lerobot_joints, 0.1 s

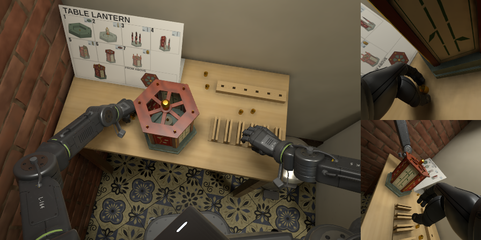R joints 56 82 -101 133 -2 -21 62, 368 -204 196, 22 14 -96, 71 66 26, 25, tips 12 21 104, 17 58 106, 3 58 105, -10 58 102, -23 60 92. L joints 53 31 -94 56 101 -20 -37, 563 170 15, 0 -1 -100, -70 71 0, 30, tips 13 -18 105, 20 -60 105, 6 -60 105, -8 -34 56, -18 -33 50. Torso joints 878. Base. Camera 151 25 1063, 34 -3 -94, -9 -100 0
{"right_j1.pos": 55.6, "right_j2.pos": 81.8, "right_j3.pos": -101.1, "right_j4.pos": 133.4, "right_j5.pos": -2.1, "right_j6.pos": -21.1, "right_j7.pos": 62.3, "right_grip.pos": 31, "right_thumb_x.pos": 12.1, "right_thumb_y.pos": 20.6, "right_thumb_z.pos": 104.3, "right_index_x.pos": 17.2, "right_index_y.pos": 58.1, "right_index_z.pos": 105.6, "right_middle_x.pos": 3.0, "right_middle_y.pos": 57.5, "right_middle_z.pos": 105.3, "right_ring_x.pos": -10.2, "right_ring_y.pos": 58.0, "right_ring_z.pos": 101.8, "right_little_x.pos": -22.8, "right_little_y.pos": 59.6, "right_little_z.pos": 91.9, "left_j1.pos": 53.0, "left_j2.pos": 31.3, "left_j3.pos": -93.6, "left_j4.pos": 56.1, "left_j5.pos": 101.2, "left_j6.pos": -19.7, "left_j7.pos": -37.3, "left_grip.pos": 37, "left_thumb_x.pos": 12.6, "left_thumb_y.pos": -17.8, "left_thumb_z.pos": 104.5, "left_index_x.pos": 19.6, "left_index_y.pos": -60.4, "left_index_z.pos": 105.3, "left_middle_x.pos": 5.5, "left_middle_y.pos": -60.4, "left_middle_z.pos": 104.9, "left_ring_x.pos": -8.5, "left_ring_y.pos": -33.7, "left_ring_z.pos": 55.7, "left_little_x.pos": -18.3, "left_little_y.pos": -32.6, "left_little_z.pos": 50.4, "t1.pos": 878.0, "forward.pos": 0.0, "left.pos": 0.0, "turn_left.pos": 0.0}

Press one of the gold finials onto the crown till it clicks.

{"right_j1.pos": 55.6, "right_j2.pos": 81.8, "right_j3.pos": -101.1, "right_j4.pos": 133.4, "right_j5.pos": -2.1, "right_j6.pos": -21.1, "right_j7.pos": 62.3, "right_grip.pos": 31, "right_thumb_x.pos": 12.1, "right_thumb_y.pos": 20.2, "right_thumb_z.pos": 104.5, "right_index_x.pos": 17.2, "right_index_y.pos": 58.4, "right_index_z.pos": 105.9, "right_middle_x.pos": 3.0, "right_middle_y.pos": 57.9, "right_middle_z.pos": 105.4, "right_ring_x.pos": -10.2, "right_ring_y.pos": 58.0, "right_ring_z.pos": 101.8, "right_little_x.pos": -22.8, "right_little_y.pos": 59.4, "right_little_z.pos": 91.7, "left_j1.pos": 53.0, "left_j2.pos": 31.3, "left_j3.pos": -93.6, "left_j4.pos": 56.0, "left_j5.pos": 101.1, "left_j6.pos": -19.6, "left_j7.pos": -37.4, "left_grip.pos": 30, "left_thumb_x.pos": 12.6, "left_thumb_y.pos": -21.8, "left_thumb_z.pos": 104.5, "left_index_x.pos": 19.6, "left_index_y.pos": -56.4, "left_index_z.pos": 105.3, "left_middle_x.pos": 5.5, "left_middle_y.pos": -57.3, "left_middle_z.pos": 104.9, "left_ring_x.pos": -8.6, "left_ring_y.pos": -34.0, "left_ring_z.pos": 55.2, "left_little_x.pos": -17.5, "left_little_y.pos": -32.6, "left_little_z.pos": 50.2, "t1.pos": 878.0, "forward.pos": 0.0, "left.pos": 0.0, "turn_left.pos": 0.0}
